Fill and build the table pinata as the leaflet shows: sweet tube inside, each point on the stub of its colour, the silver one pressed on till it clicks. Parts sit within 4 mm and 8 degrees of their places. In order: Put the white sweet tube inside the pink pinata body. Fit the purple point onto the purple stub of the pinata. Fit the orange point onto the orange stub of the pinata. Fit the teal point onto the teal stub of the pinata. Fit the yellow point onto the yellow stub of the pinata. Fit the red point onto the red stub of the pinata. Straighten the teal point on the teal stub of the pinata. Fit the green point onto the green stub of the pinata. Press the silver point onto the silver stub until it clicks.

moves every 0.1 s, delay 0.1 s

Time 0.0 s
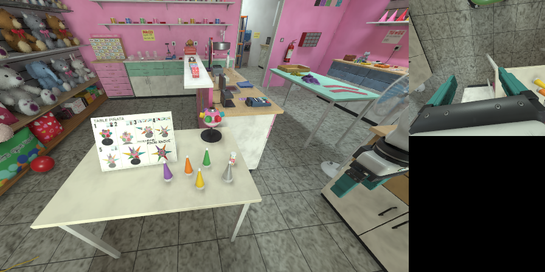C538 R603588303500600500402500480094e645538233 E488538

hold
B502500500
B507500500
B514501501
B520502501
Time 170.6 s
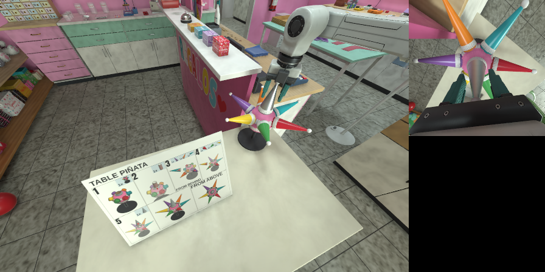C552 R568583367499600500590500457060e613520297 E480552

R489463477
R485466469
R484471465
R486476469
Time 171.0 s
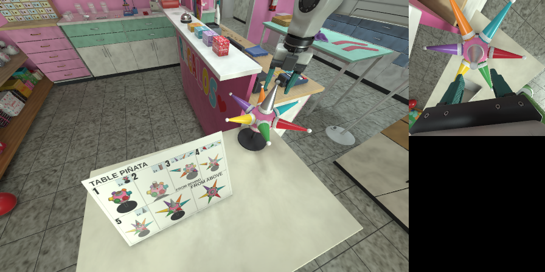C552 R564570358500600500591500457060e615513294 E480552

R488481476
R493487485
R497493492
R499497497
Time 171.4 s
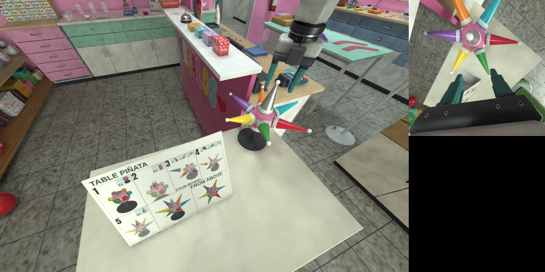C552 R559561348500600500590500457060e618508290 E480552

hold
hold
hold
hold
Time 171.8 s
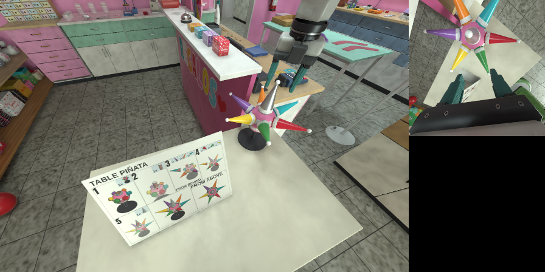C552 R559561347500600500590500457060e618508290 E480552

hold
hold
hold
hold
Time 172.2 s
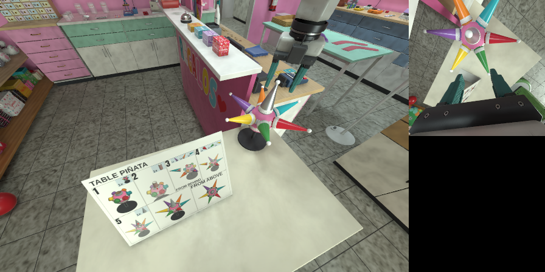C552 R559561347500600500590500457060e618508290 E480552

hold
hold
hold
hold
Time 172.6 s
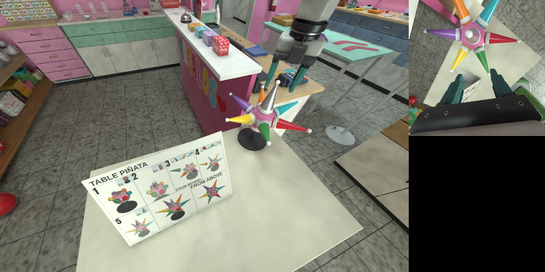C552 R559561347500600500590500457060e618508290 E480552

done
